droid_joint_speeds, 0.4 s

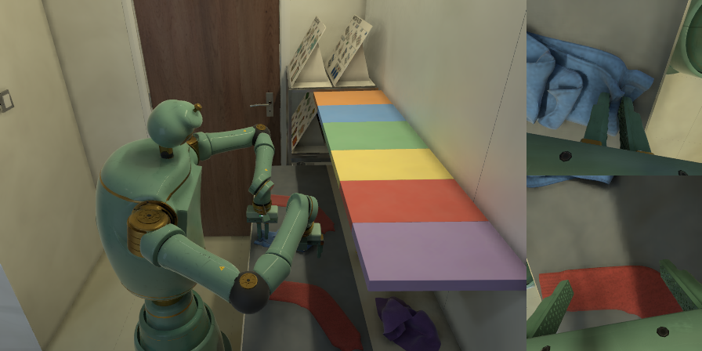R joints 88 37 -75 107 121 -105 13, 479 -104 974, 2 25 -97, 100 -4 1, 100. L joints 98 36 -108 128 104 -91 27, 356 123 869, 0 0 -100, -100 6 0, 13. Torso joints 290. Base. Camera 401 -1029 1767, -3 87 -49, 100 1 -3

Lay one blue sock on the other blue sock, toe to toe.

[0.00, 0.00, 0.00, 0.00, 0.00, 0.00, 0.00, 0.09, 0.00, -0.01, 0.01, -0.06, 0.02, 0.00, -0.06, 0.92, 0.000, 0.000, 0.000, 0.000]
